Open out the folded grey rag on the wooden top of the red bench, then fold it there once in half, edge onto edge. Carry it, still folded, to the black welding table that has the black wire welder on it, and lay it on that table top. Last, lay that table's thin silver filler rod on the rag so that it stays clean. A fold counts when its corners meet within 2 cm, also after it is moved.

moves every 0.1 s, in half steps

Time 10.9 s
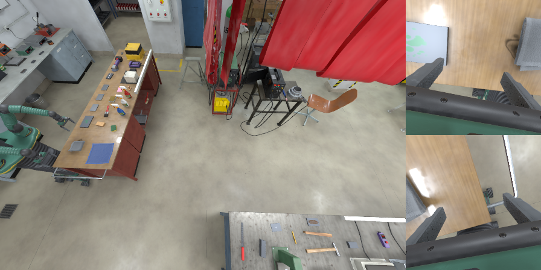C562 R085885371500600500488500401110e019775363 L085886487500600500488500401110e025771466

R497498498 L498496499
B500505503
B500518512
B499534522
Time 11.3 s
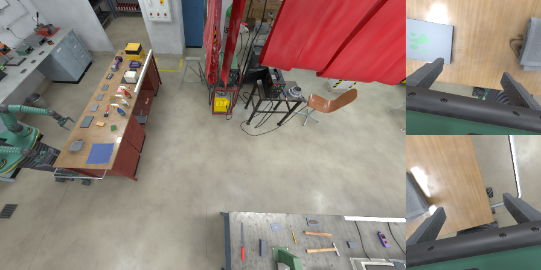C562 R086885374500600501489501401110e020775366 L084885489500600501489501401110e025772470

B499544527
R500494526 B499544527
B500534522
B500518512
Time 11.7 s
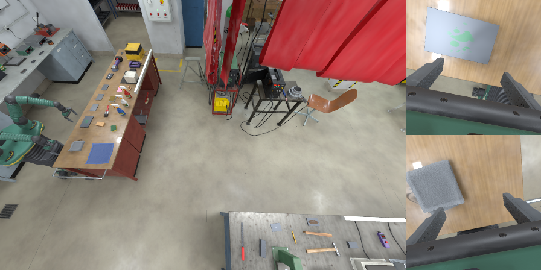C562 R090885406500600499497499400110e024775389 L079887521500600499497499400110e021772493

hold
hold
L497486472
hold
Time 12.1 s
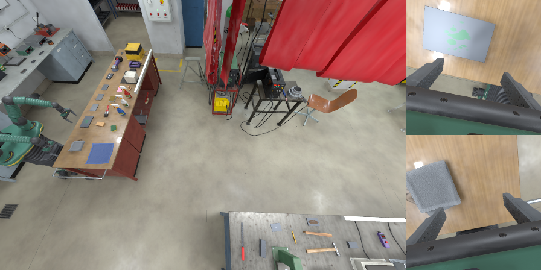C562 R089885402500600501497501400110e025774389 L078885517500600501497501400110e020771492

hold
hold
hold
hold
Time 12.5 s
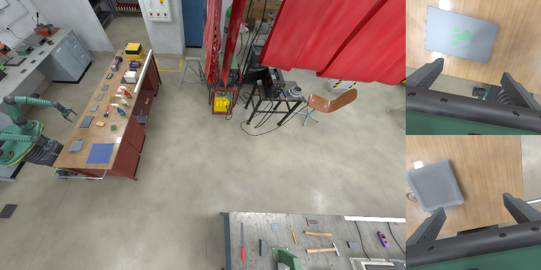C562 R090885406500600500497500400110e025775390 L078887521500600500498500400110e021772493

hold
hold
R495502489503500499495 L500500471500500500495 B500500500
R493508486504498498486 L501508448500498500484
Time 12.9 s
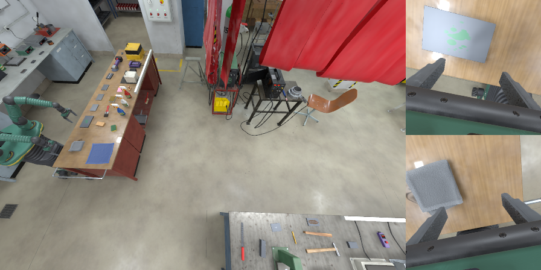C562 R089885404500600501497501400098e025775390 L079887517500600500498500400098e021771493

R490514479506496494500 L503514418
R487520472507496493491 L507518395500498500488
R486522467510496492500 L507522377500498500500
R486524467510496492490 L507522373500496500488
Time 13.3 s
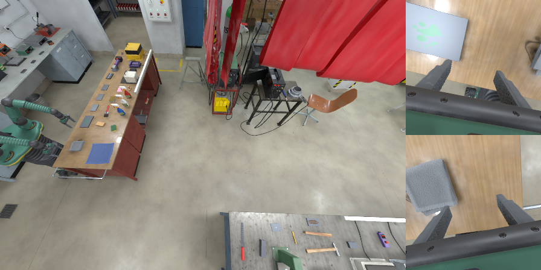C562 R087890399505600506501506400080e023773386 L080892495500600500500500400075e022771485

R486524467509496494500 L507522373
R486524467509496494490 L509524374500496500489
R486524467510496492500 L509524374
R485524468510496492493 L509522374499498497492
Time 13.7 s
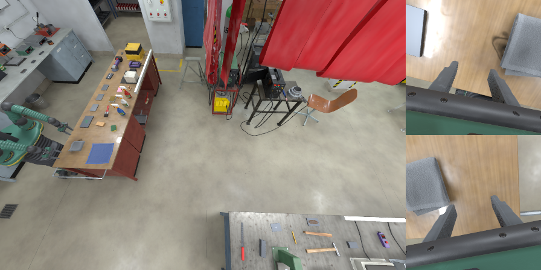C562 R085896392510599513504513401061e023772379 L082897468499600501502501400052e027773475

R485524468510496492500 L509522374499498497500
R486524467509496494500 L506524375498496499500
R486524467509496494500 L506524375
R487524470510496492500 L508524376500496500500
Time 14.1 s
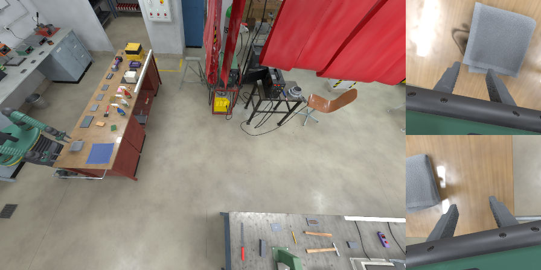C562 R082902386514597520508519402060e024773370 L084903442500600501505501400050e031778462

R485522471510496492500 L508522383
R487520472509498494500 L508518393498498499500
R490514479506498494500 L505514420498498499500
R492508487 L502508446
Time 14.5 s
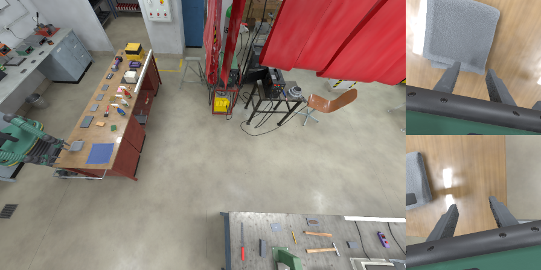C562 R080906380518595526511524404060e024775360 L086907421500600501507501400050e035785450

R495502497501498498500 L499502476
hold
R498496503500500500500
hold
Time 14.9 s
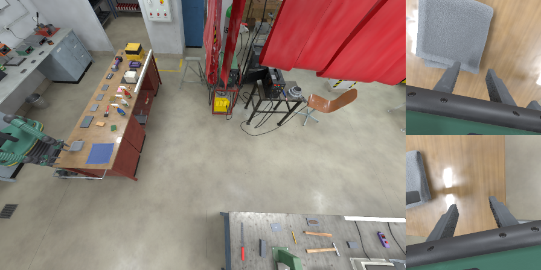C562 R079906380518595526511525404060e024776358 L086908419500600501507501400050e035787448

hold
L499498502
hold
R498494503
hold
R496496502
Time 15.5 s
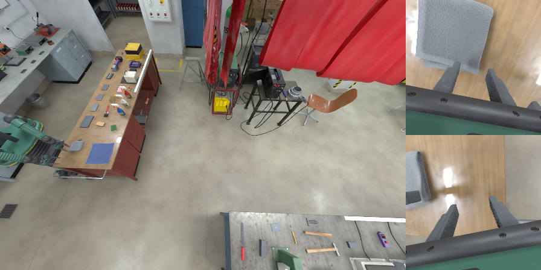C562 R079906380518595526511525404060e024776358 L086908419500600501507501400050e035787448

hold
hold
hold
L498514503496500499500
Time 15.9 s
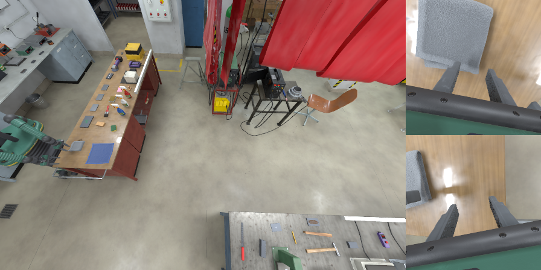C562 R079906380518595526511525404060e024776358 L086908419500600500507500400050e035787448

L499532504491500499500
L499538504491500499500
L498534503494500498500
L498528503
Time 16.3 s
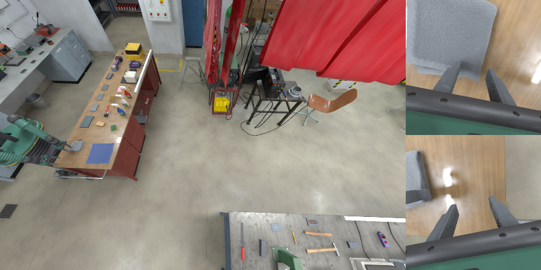C562 R079906380518595526511525404060e024776358 L086916420500600495507495400050e038790449

L498522503
L499512502
hold
hold
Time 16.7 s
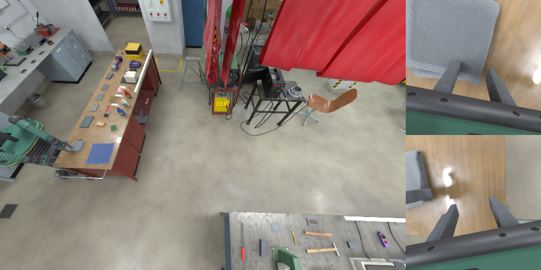C562 R079906380518595526511525404060e024776358 L086919420501600495507495400050e040792449

L499496502498500499460
L499496502500500500460
L499498502500500500460
L497498501500500500490
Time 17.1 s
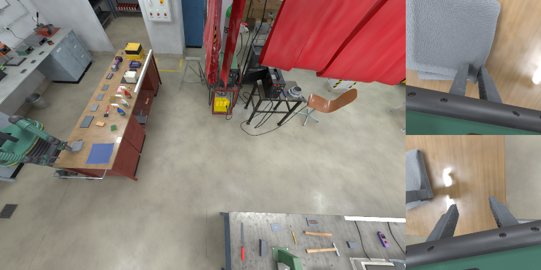C562 R079906380518595526511525404060e024776358 L086919420501600495506495400014e040792449

L496498502500500500490
L498496503500500500493
L499496502500500500491
L499498502498500499495
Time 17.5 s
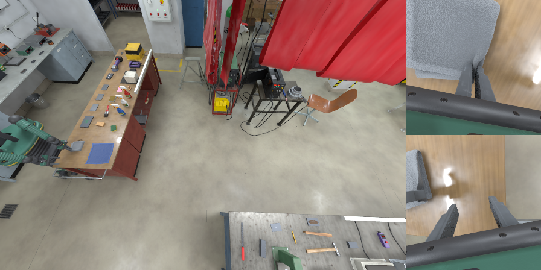C562 R079906380518595526511525404060e024776358 L086919420501600495506495400009e040792449

hold
hold
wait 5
L497496501
L496494502
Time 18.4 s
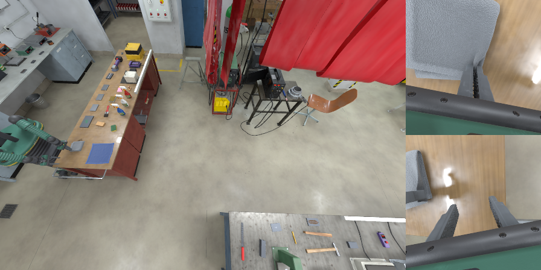C562 R079906380518595526511525404060e024776358 L086919420501600495506495400005e040792449

hold
hold
L498498503
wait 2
L509474508502514501500
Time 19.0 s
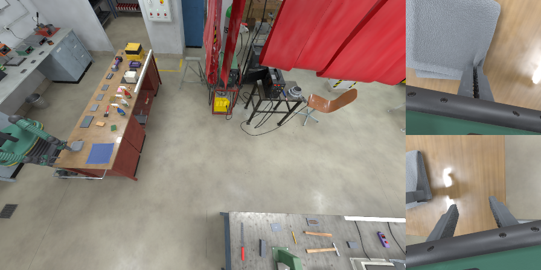C562 R079906380518595526511525404060e024776358 L086918420501600495505495400005e040791449

L518456512504524501500
Re500504488 L515464510504518501500
Re498506474 L504486505502508501500
Re498510467
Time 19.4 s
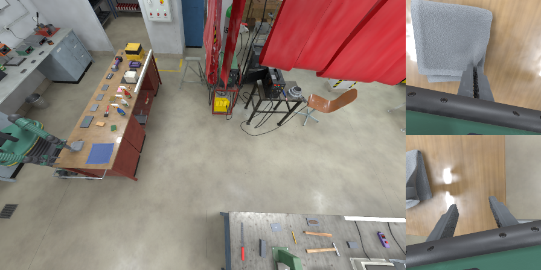C562 R079906380518595526511525404060e024776356 L089913422500600497495497400005e039790451

Re498510467
Re497512469
R498496506e499508480 L510482507501514498500
R501498517498500499500e506504502 L533448519506540499500
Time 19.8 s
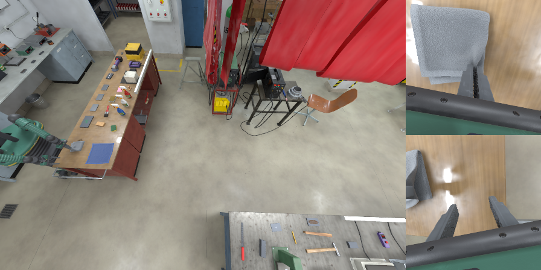C562 R079906380518595526511525404060e023778350 L090912422500600497491497400005e039790452

R503498535496502499500e515498532 L552432527506562499500
R506500557490502501500e522494565 L561442531504574501500
R509500573487502498500 L564458530500578500500
R512502580485502497500 L562470529498576499500
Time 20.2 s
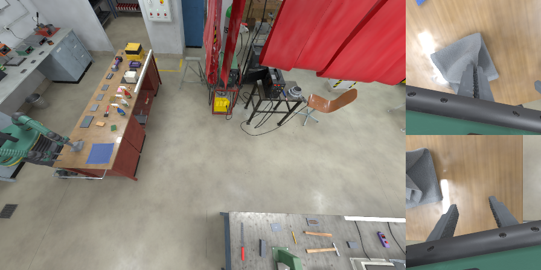C562 R081907392518596519510518402060e026776362 L104899428499600500439499421005e043791458

R510504583484504499500 L561478524495576497500
R509506585484504499500 L560488518493578496500
R508508586484502499500 L558496514492576494500
R506510585485502497500 L553502511489572495500
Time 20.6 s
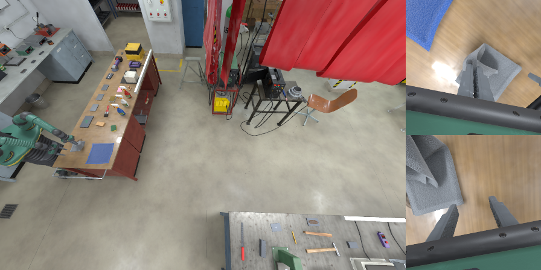C562 R084909410519598508508507401060e029777385 L116898431500600495406498465005e049799465

R504508574487502498500 L545502508491560496500
R501506556489502498500 L533500505493544496500
R500502533 L518498502496528495500
R498498513498500499500 L506498499
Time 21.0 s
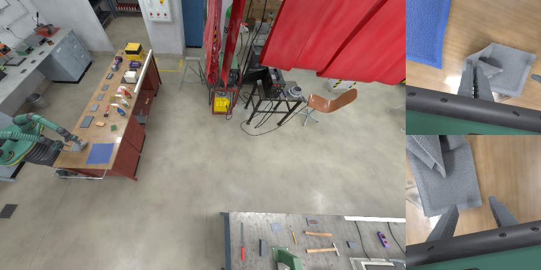C562 R085911420520598502506500400060e028780400 L123899433500600490400499492005e053806468

L499496497500504500500
R497498498 L498496496500502500500
hold
hold
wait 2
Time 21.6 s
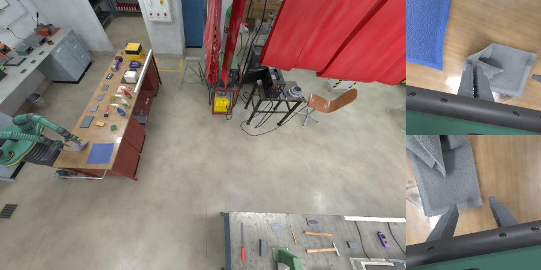C562 R084911420520598502507500400060e028781401 L123899432500599490400499493005e053807468

hold
L497496498
hold
L497496498
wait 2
R505514503499502504500
R510528507499504509500
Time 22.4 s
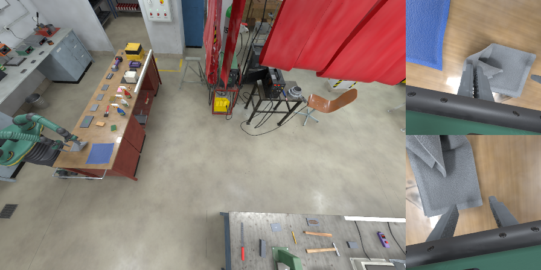C562 R085912420519598501506500400060e029782401 L123898432500599490400499493005e053807468

R510534507
R505530503499500504500
R500524500
R498518499
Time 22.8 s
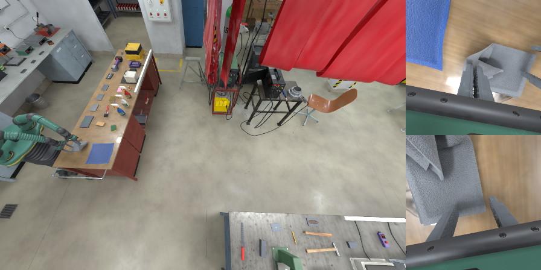C562 R087919421515599500505500400060e034788402 L123899432500599490400499493005e053806468

R497512501
hold
R498498499
R498496499500500500460
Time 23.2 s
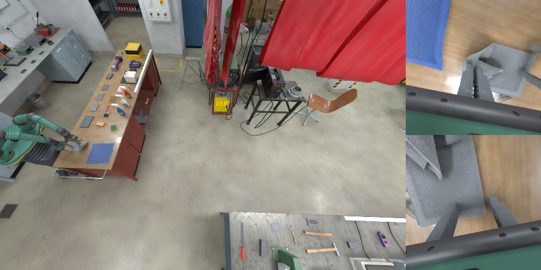C562 R087921421515599501505500400060e035789403 L123898432500599490400499493005e053806468

R498496499500500500460
R498496499500500500460
R498498499500500500490
R498498499500500500490
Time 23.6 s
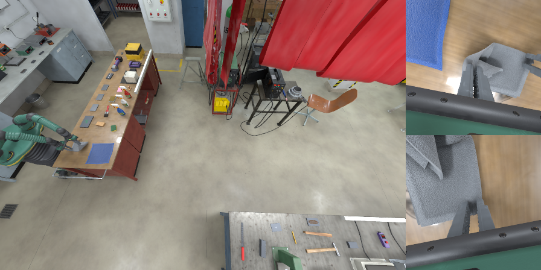C562 R087921421515599500505500400012e035789403 L123898432500599490400499493005e053806468

R497498501500500500494
R497496501501500498494
R498496499501500498494
hold
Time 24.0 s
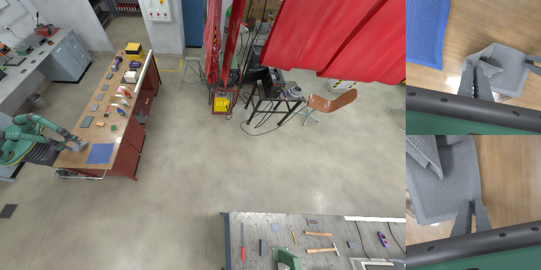C562 R087921421515599501505500400004e035789403 L123898432500599490400499493005e053806468

R498498499
hold
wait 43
R500478493500488500500 L497490501
R501458484499472497500 L498482503
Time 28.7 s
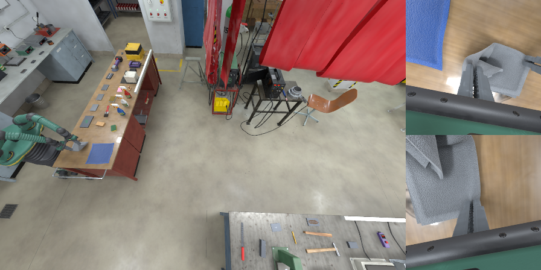C562 R087919421515599501508500400004e035788401 L123898432500599490400499493005e053806468

R505434474501454496500 L497472508
R508418467502440494500 L495466511
R516414458502432494500 L490464515498502499500
R524422453501428496500 L484466521498504496500
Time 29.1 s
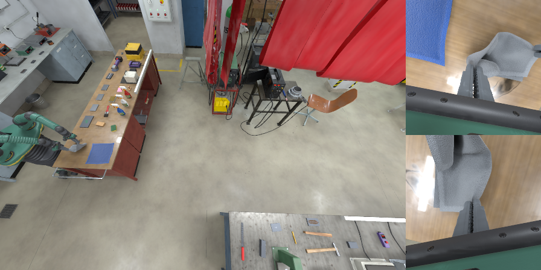C562 R089904414517598508547499412004e030778386 L122892435501599490400500494005e052802470

R536432449499428494500 L474470528496506495500
R542442447497428493500 L469472537494508494500
R545448443496426495500 L464472541493508493500
R545450443496426495500 L462474542493508493500
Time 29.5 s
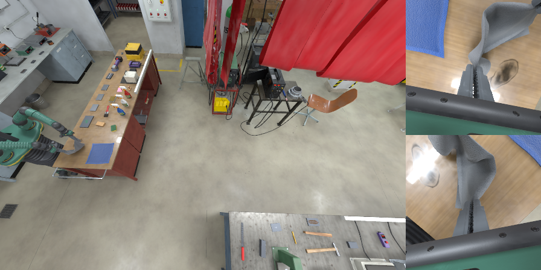C562 R098892403515598515585495447004e029778368 L117887442505599486400505498005e045791478

R544452445497432493500 L465476539493508493500
R540456450497438493500 L468478534493508496500
R530466462496452495500 L472482527495506497500
R519478474498468496500 L481486518497504498500
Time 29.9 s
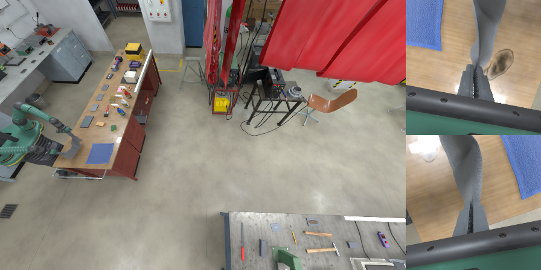C562 R106883393511598519599491489004e031782358 L110883449508598481400509503005e037783486

R509488489499482497500 L491492511
hold
hold
R497496501
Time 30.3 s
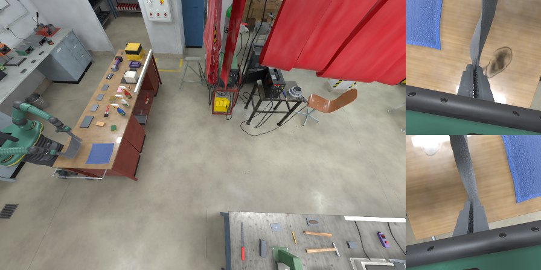C562 R107882391510598519599490497004e032783356 L109882450508598480400509503005e036782487

hold
hold
L497496501499500497500
hold
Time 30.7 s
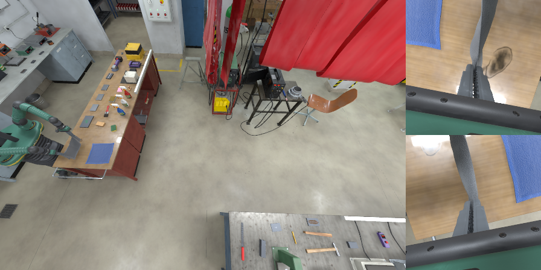C562 R107882391510598519599490496004e032783357 L109882450509598480401510503005e036782487

hold
L499498502
hold
hold
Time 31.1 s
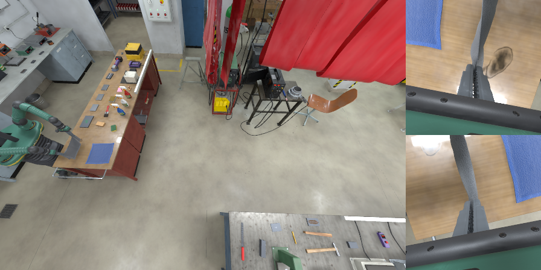C562 R107882391510598519599490496004e032783357 L110882450509598480401510503005e036782487

hold
hold
hold
hold
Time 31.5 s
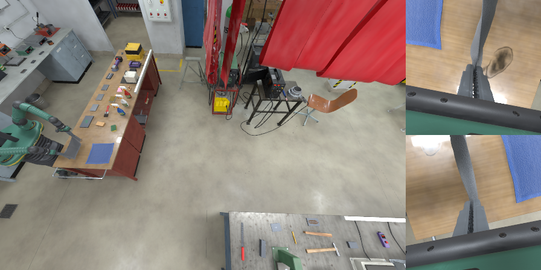C562 R107882391510598519599490496004e032783357 L110882450509598480401510503005e036782487

hold
hold
hold
hold
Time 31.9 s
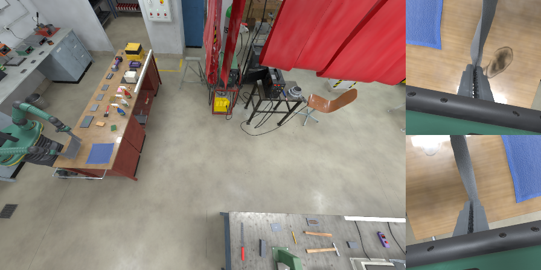C562 R107882391510598519599490496004e032783357 L110882450509598480401510503005e036782487

hold
hold
hold
hold
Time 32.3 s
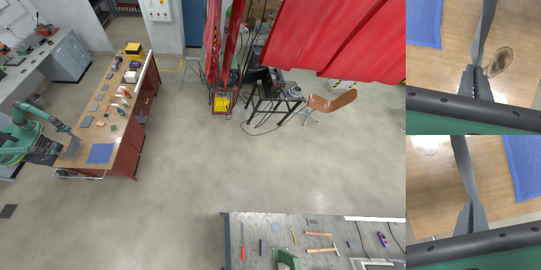C562 R107882391510598519599490496004e032783357 L110882450509598480401510503005e036782487

hold
hold
hold
hold
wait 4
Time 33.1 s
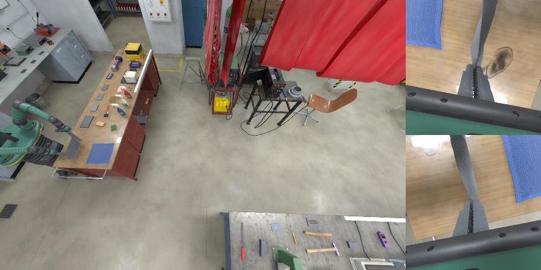C562 R107882391510598519599490496004e032783357 L110882450509598480401510503005e036782487

R486522500501500503500 L486520500499502504500
R473548501500500507500 L471546500500502507500
R461566501501500510500 L461564501499500509500
R454572501501500510500 L453572502501500510500
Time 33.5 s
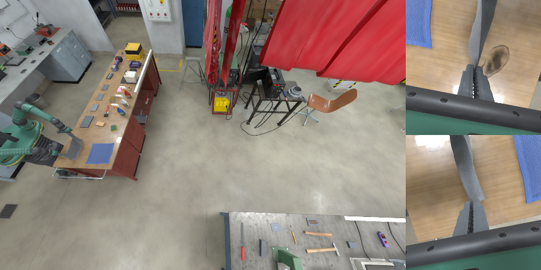C562 R103891392506598519600494496004e034785356 L105891450505598480400506503005e038784488

R447572501500500507500 L446572502502500508500
R441570502500500507500 L441570502500502507500
R434562502 L434562502
R428556503501500503500 L428556503501500503500
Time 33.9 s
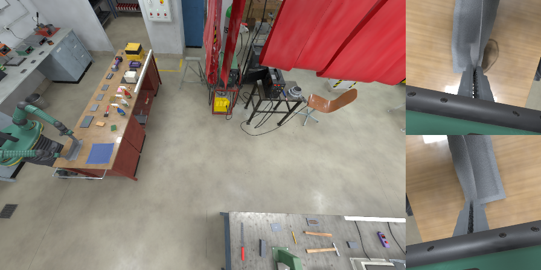C562 R091906392501598520600500496004e036788355 L093906451500598480400501504005e040787489

R424552503 L423552504
R424548503500500500503 L424548503500500500510
R432538501 L434538502500500500503
R447526501500500500524 L446528502499500502519
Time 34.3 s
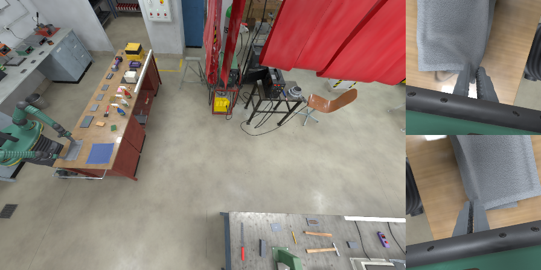C562 R076917392501598520600500496005e035787355 L078917451500598480400500503007e039786489

R468508501 L468508501
R490492501499500502512 L487492501500500500519
R501484498 L502482501
R509478494500498500505 L508478498502502501508
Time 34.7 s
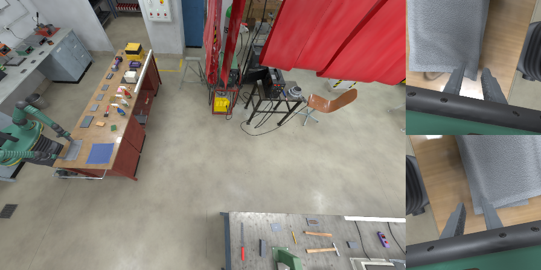C562 R073918392501598520600500496031e034786356 L074917452500598480400500503032e038785489

R526462479 L528462494502504501500
R543450461501492498500 L543450485501510498500
R547456447502474494500 L547460454503534495500
R544474438502456489500 L542480418506562494500
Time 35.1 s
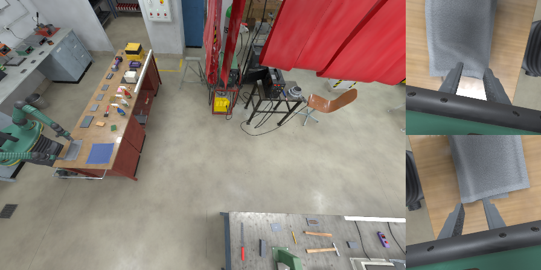C562 R080909385501598520600498505036e031785349 L082909448498598481401501515040e038784487

R540488433502446487500 L538496398507576493500
R537492433502442487500 L535500396508578491500
R533492435502442487500 L531502398507578490500
R532492437502442487500 L528502399507578490500
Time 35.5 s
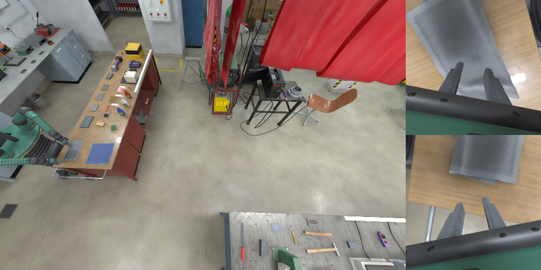C562 R088907371501598522589489544036e029791337 L090909426495599489425503566040e047793475

R531494439502444487500 L530502400507578490500
R532494440502444487500 L532502401507578490500
R531494442502446487500 L529502404507574490500
R528492447502450487500 L527500412506568492500
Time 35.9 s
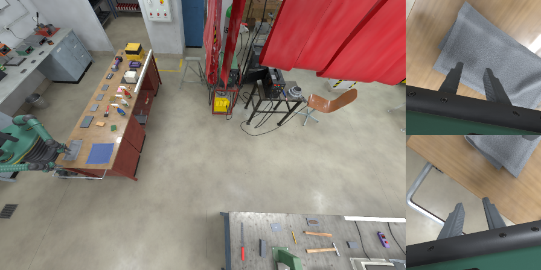C562 R096906358501597524563481575036e028800328 L097910405497600497472502596040e052806459

R520494458502460489500 L521500432504554493500
R512494474500472493500 L515500455502538494500
R505496489499486497500 L506498480501518496500
hold
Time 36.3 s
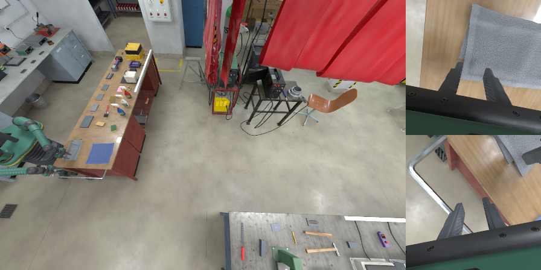C562 R099906351500597525544477587036e028805325 L100911394499600500501500600040e052815450

L498496503
hold
hold
hold
